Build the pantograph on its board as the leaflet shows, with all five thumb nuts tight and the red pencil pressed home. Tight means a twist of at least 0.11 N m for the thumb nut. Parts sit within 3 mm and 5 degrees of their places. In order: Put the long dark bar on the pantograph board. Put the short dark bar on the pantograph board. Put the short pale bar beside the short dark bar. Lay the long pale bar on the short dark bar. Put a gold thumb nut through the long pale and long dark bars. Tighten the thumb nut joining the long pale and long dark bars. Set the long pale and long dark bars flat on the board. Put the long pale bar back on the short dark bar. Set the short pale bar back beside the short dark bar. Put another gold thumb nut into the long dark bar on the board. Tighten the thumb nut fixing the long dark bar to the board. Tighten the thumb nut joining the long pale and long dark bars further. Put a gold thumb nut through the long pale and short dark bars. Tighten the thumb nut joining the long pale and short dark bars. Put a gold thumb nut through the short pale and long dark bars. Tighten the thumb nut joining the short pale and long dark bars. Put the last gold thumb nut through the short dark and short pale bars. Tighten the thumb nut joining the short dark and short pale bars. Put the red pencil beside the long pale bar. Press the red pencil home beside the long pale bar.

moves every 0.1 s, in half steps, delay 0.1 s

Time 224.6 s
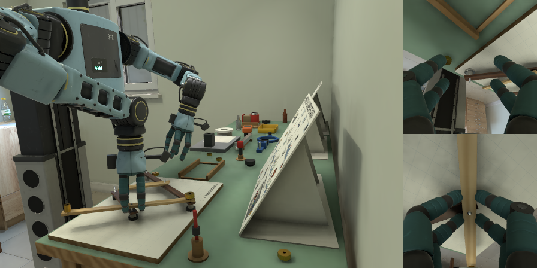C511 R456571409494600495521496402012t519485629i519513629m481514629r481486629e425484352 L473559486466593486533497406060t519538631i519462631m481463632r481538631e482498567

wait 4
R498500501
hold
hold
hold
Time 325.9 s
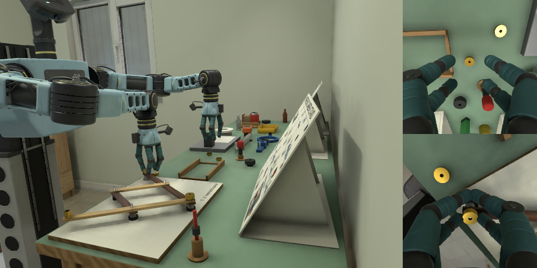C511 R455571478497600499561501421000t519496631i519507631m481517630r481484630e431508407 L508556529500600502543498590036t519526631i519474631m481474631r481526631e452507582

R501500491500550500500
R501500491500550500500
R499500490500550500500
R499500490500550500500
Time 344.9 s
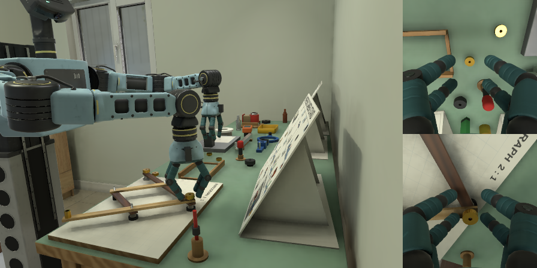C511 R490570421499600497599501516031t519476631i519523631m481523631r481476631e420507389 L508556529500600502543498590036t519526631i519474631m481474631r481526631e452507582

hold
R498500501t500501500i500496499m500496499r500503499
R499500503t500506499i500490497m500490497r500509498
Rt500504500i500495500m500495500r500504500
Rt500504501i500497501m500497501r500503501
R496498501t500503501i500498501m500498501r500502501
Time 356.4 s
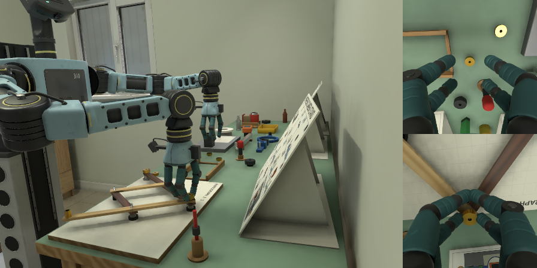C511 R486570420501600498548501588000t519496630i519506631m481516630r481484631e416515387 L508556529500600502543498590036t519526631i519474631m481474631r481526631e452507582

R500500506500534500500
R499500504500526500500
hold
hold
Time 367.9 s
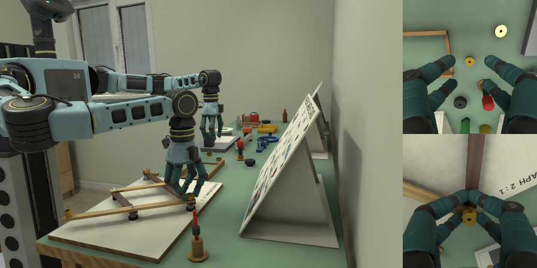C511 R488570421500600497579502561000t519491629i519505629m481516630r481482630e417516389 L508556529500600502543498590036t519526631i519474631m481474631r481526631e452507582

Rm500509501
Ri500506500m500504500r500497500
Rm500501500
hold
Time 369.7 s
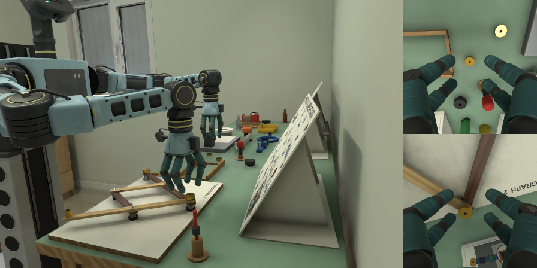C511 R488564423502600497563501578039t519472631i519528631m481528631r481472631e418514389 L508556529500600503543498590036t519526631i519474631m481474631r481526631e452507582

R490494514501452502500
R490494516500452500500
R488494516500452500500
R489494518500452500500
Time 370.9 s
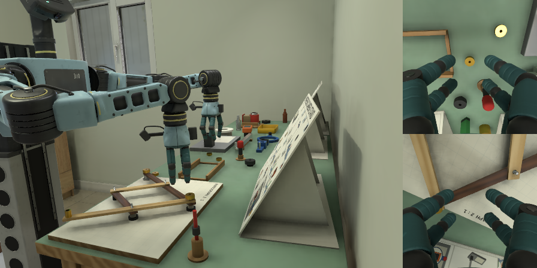C511 R483562433503600499483502598039t519472631i519528631m481528631r481472631e419512389 L508556529500600502543498590036t519526631i519474631m481474631r481526631e452507582

R488498523500452500500
R488496521500452500500
R488496521502452499500
R488496521502452499500
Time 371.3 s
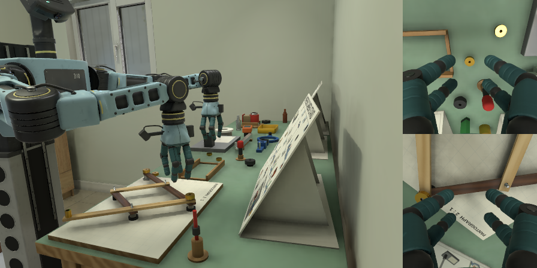C511 R481562437503600500456502590039t519472631i519528631m481528631r481472631e419512390 L508556529500600502543498590036t519526631i519474631m481474631r481526631e452507582

R488496523500452500500
R489496525500454500500t500501500i500498500m500498500r500501500
R490496526500454500500t500501500i500499500m500499500
R490496526500452500500t500500501
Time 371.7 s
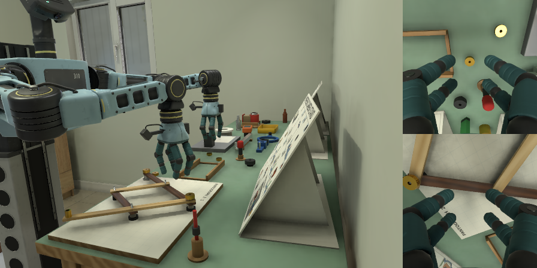C511 R479561441503600501433501574038t519473631i519527631m481527631r481472631e420511391 L508556529500600503543498590036t519526631i519474631m481474631r481526631e452507582

R488498527500452500500t500499500
R487498525500452500500
R487498525500452500500
R487498525500452500500
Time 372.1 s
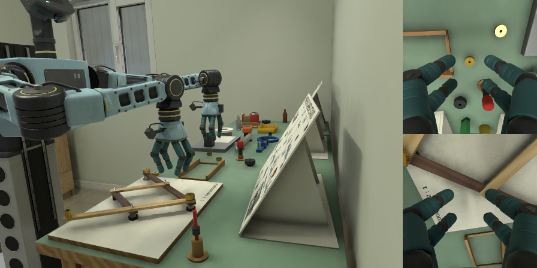C511 R477561445502600501415501552039t519472631i519527631m481527631r481473631e421511392 L508556529500600502543498590036t519526631i519474631m481474631r481526631e452507582

R487498525500452500500
R488498527500452500500t500501500
R487498525500452500500
R487498525500452500500
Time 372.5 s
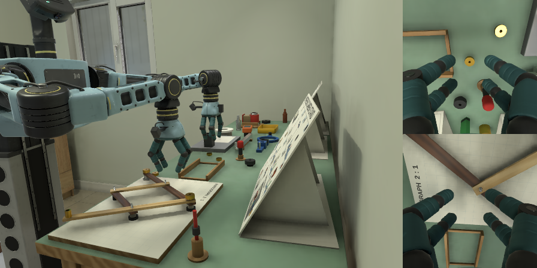C511 R475561450502600502403501526038t519472631i519527631m481527631r481473631e422511394 L508556529500600502543498590036t519526631i519474631m481474631r481526631e452507582

R487498525502452499500
R488498527502452499500
R488498527500454500500
R487498525500454500500
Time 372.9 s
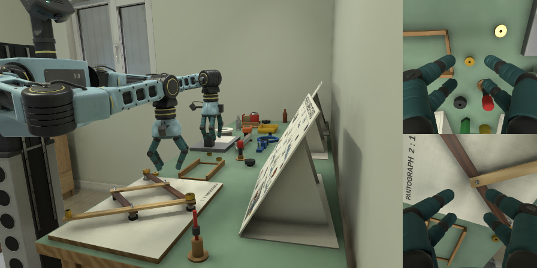C511 R473561453501600502400501502038t519473631i519527631m481527631r481473631e424510395 L508556529500600502543498590036t519526631i519474631m481474631r481526631e452507582

R485498526500452500500
R486498528500452500500
R486498528500452500500
R486498528500452500500
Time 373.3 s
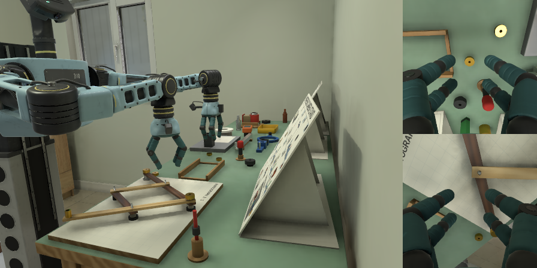C511 R471560458500600502404501471038t519473631i519527631m481527631r481473631e425510397 L508556529500600502543498590036t519526631i519474631m481474631r481526631e452507582

R486500528500452500500
R485500526500452500500
R487500525500452500500
R487498525502456499500
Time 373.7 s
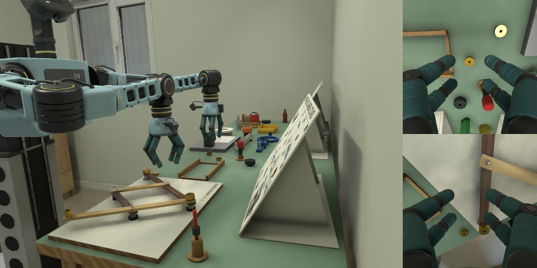C511 R468560462500600502416501445038t519473631i519527631m481527631r481473631e426510399 L508556529500600502543498590036t519526631i519474631m481474631r481526631e452507582

R489498518502468499500
hold
R496500501
hold
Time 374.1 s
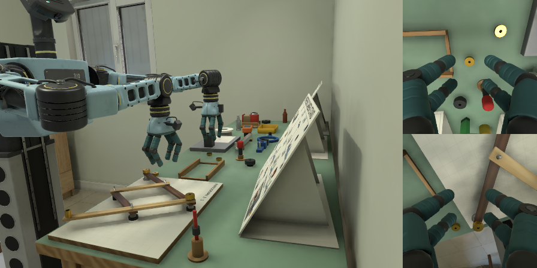C511 R467560465499600503427501431038t519473631i519527631m481527631r481473631e427509401 L508556529500600502543498590036t519526631i519474631m481474631r481526631e452507582

hold
R494500508500484500500
R491500518500468500500
R487500525500456500500
R487500525500454500500
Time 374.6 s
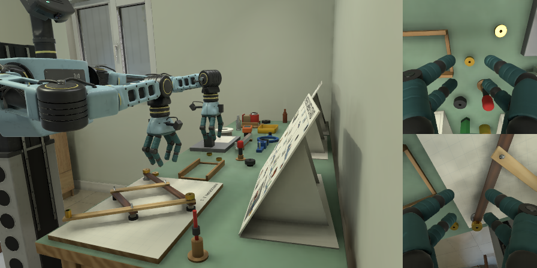C511 R467561466499600503433501426038t519473631i519527631m481527631r481473631e428509401 L508556529500600502543498590036t519526631i519474631m481474631r481526631e452507582

R487500525500452500500
R487502525500452500500
R488502527500452500500
R488502527500452500500
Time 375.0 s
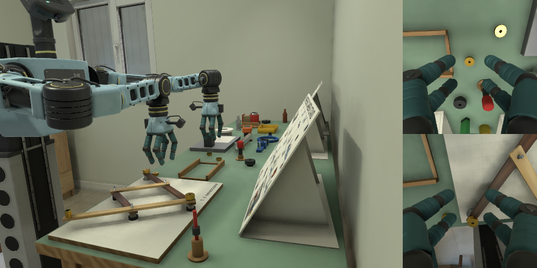C511 R465561470498600502456501410038t519473631i519527631m481527631r481473631e429509404 L508556529500600502543498590036t519526631i519474631m481474631r481526631e452507582

R489502525500452500500
R487502525500452500500
R488502523502452499500
R488502523502452499500
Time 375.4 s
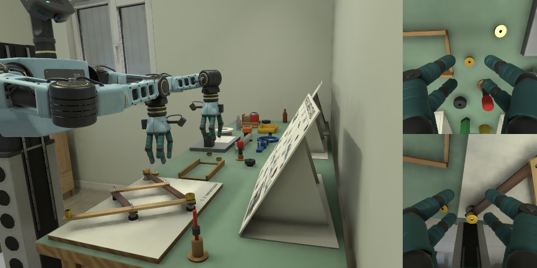C511 R463561475498600501482501402038t519473631i519527631m481527631r481473631e430509407 L508556529500600502543498590036t519526631i519474631m481474631r481526631e452507582

R488502523502452499500
R488502523500452500500t500501500i500498500m500498500r500501500
R488502521500452500500i500499500m500499500
R488502521500452500500
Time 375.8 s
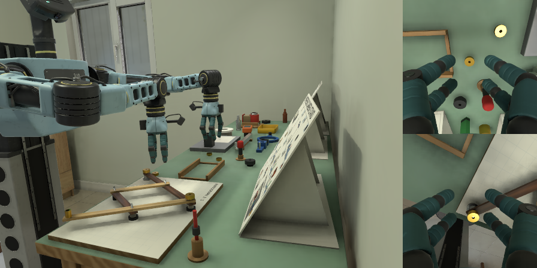C511 R462562478498600501511501401037t519473631i519527631m481527631r481473631e431508410 L508556529500600502543498590036t519526631i519474631m481474631r481526631e452507582

R488502521500454500500i500501500
R488504521500454500500
R488502521500452500500
R488502521500452500500
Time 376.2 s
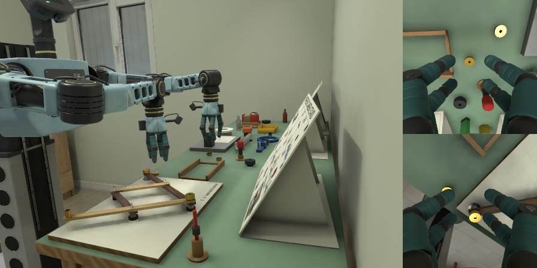C511 R460562482497600500538501407037t519474631i519526631m481526631r481474631e433508412 L508556529500600502543498590036t519526631i519474631m481474631r481526631e452507582

R488502521502452499500
R488504521502452499500
R490504520502452499500
R489504518500452500500
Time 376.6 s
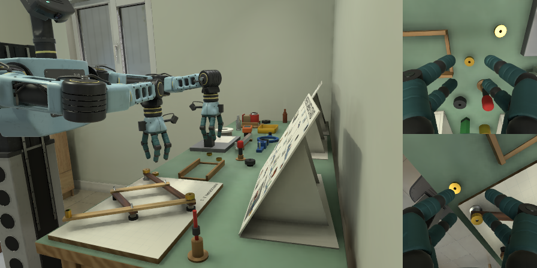C511 R459563486498600499562501422037t519474631i519527631m481526631r481474631e433508415 L508556529500600502543498590036t519526631i519474631m481474631r481526631e452507582

R489504518500452500500
R489504518500452500500
R491504518500452500500
R491504518500452500500
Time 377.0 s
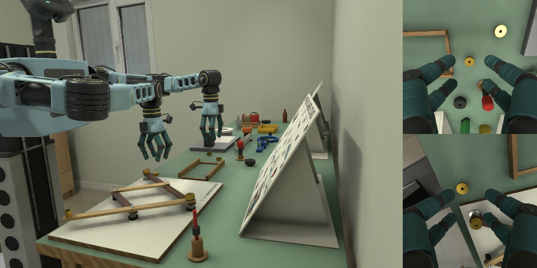C511 R458564489498600498582501442037t519474631i519527631m481526631r481474631e434508417 L508556529500600502543498590036t519526631i519474631m481474631r481526631e452507582

R491504518500452500500
R492504515500454500500
R492504515500454500500
R492506513500452500500
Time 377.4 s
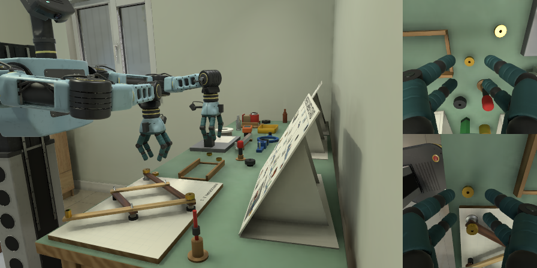C511 R457565492498600498595501467037t519474631i519527631m481526631r481474631e435507420 L508556529500600502543498590036t519526631i519474631m481474631r481526631e452507582

R491506511502452499500
R491506511502452499500
R491508511502452499500
R493510511500454500500
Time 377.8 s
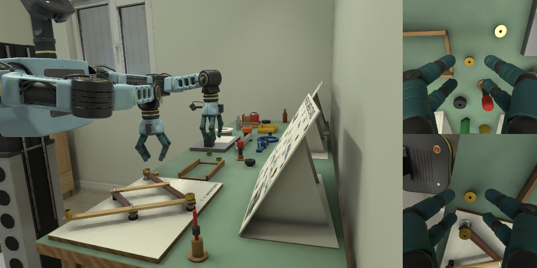C511 R456566495499600498600501495037t519474631i519527631m481526631r481474631e435507422 L508556529500600502543498590036t519526631i519474631m481474631r481526631e452507582

R494518506500468500500
R496528501
R497534499
R497536499
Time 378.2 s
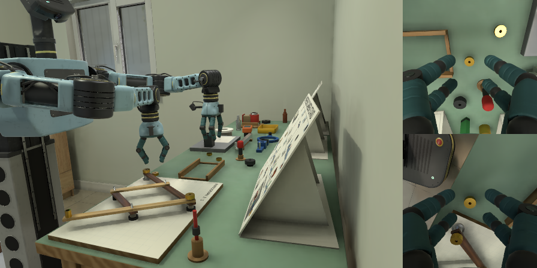C511 R455569497499600497599501516037t519474631i519527631m481526631r481474631e435508423 L508556529500600502543498590036t519526631i519474631m481474631r481526631e452507582

R497526499
hold
hold
hold
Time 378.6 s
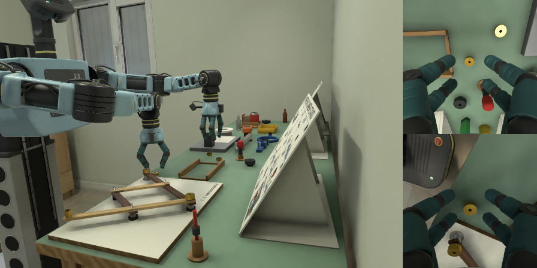C511 R455574497499600497599501516037t519474631i519527631m481526631r481474631e435510424 L508556529500600502543498590036t519526631i519474631m481474631r481526631e452507582

R497508499t500501500i500498500m500498500r500501500
R497516499i500499500m500499500
R497524499t500506499i500491498m500491498r500508498
R497524499t500501500i500499500m500499500r500500501
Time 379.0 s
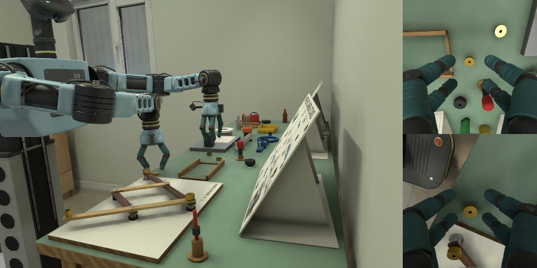C511 R455576497499600498599501516035t519475631i519526631m481525631r481474631e435511424 L508556529500600502543498590036t519526631i519474631m481474631r481526631e452507582

R497520499t500505499i500492498m500492498r500507499
R497514499t500499501i500502501m500503501r500498501
R498508501m500503501
hold
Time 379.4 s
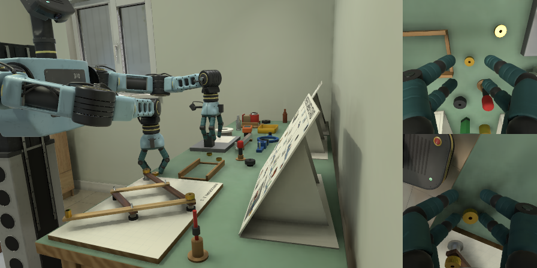C511 R455579497499600497599501516027t519478631i519521630m481521630r481478631e434512424 L508556529500600502543498590036t519526631i519474631m481474631r481526631e452507582

Rt500499500
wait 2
R499500496t500501500i500499500m500499500r500501500
Rt500505500i500495500m500495500r500505500
Rt500505500
Rt500506500i500495500m500495500r500505500
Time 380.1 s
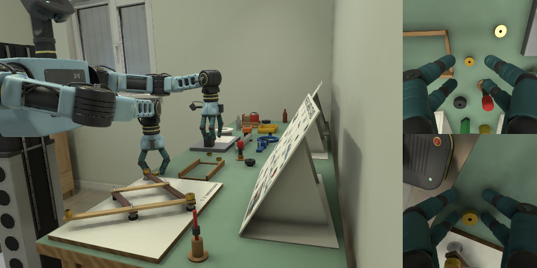C511 R455580497499600498599501516029t519478631i519522631m481523631r481477631e434512424 L508556529500600502543498590036t519526631i519474631m481474631r481526631e452507582

Rt500506500i500495500m500495500r500505500
Rt500506500i500495500m500495500r500505500
Rt500506500i500495500m500499500r500502500
Rt500506500i500495500r500500499
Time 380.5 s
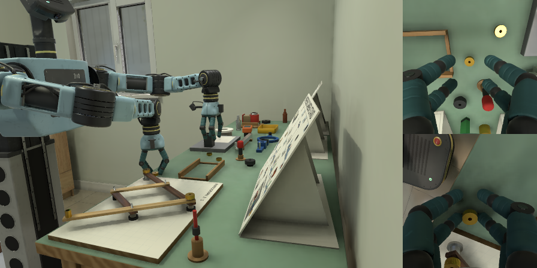C511 R456579497499600498599501516015t519485631i519516631m481518632r481482631e434512424 L508556529500600502543498590036t519526631i519474631m481474631r481526631e452507582

R497502499t500506500i500495500
Rt500506500i500495500
Rt500506500i500495500
Ri500495500r500499500
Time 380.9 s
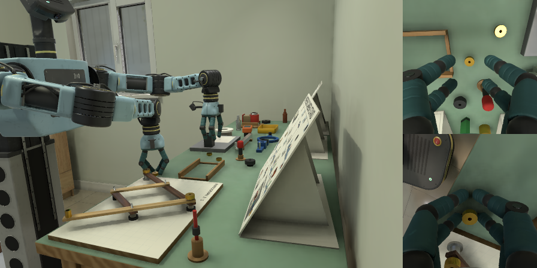C511 R455579497499600497599501516003t519492632i519510631m481518632r481481631e434512424 L508556529500600502543498590036t519526631i519474631m481474631r481526631e452507582

Rt500502499i500499499m500498499r500501500
Rt500505497i500494497m500491497r500507498
Rt500509495i500488494m500486495r500513496
R499500498t500511494i500484492m500483493r500517494
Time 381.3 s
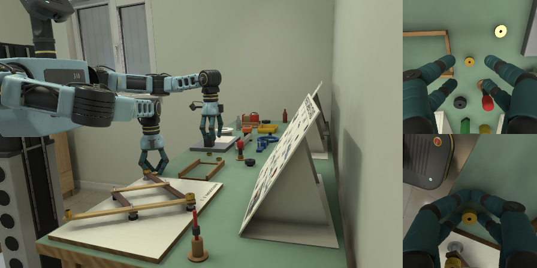C511 R455580497499600498599501516000t519495631i519508631m481517631r481481631e434513424 L508556529500600502543498590036t519526631i519474631m481474631r481526631e452507582

R497498499t500510495r500516494
R497496499
hold
R498494501
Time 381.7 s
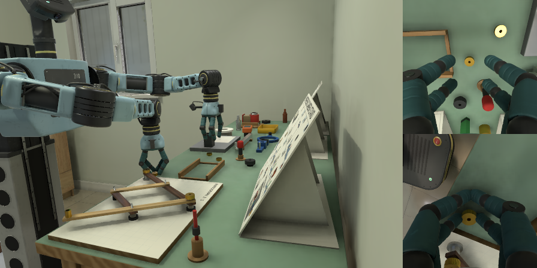C511 R455580497499600497599501516000t519496630i519507630m481515630r481482631e434513424 L508556529500600502543498590036t519526631i519474631m481474631r481526631e452507582

R498492501
R500488500
R499484498
R499478496
